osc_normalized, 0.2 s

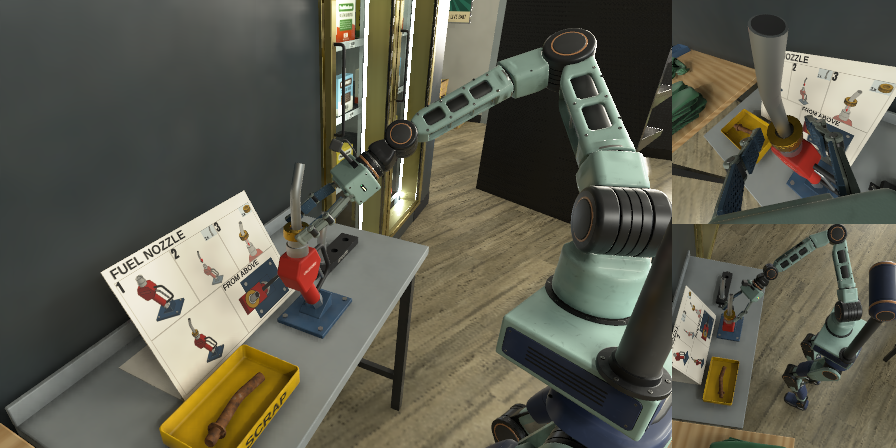R 521 264 282, 28 75 -59, 94 -34 2, 73. Camera -152 719 720, 68 -56 -47, -64 -77 0

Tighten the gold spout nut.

[0.021, -0.009, -0.002, -0.009, -0.006, 0.505, -0.05]
